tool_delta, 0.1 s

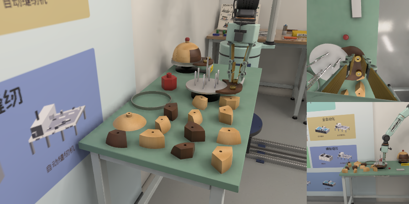R 374 410 1115, -6 100 -8, 82 0 -57, 25. Base. Camera 512, -1 43 90, 100 2 0

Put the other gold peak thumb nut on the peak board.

R500500500500500500511 B500500500
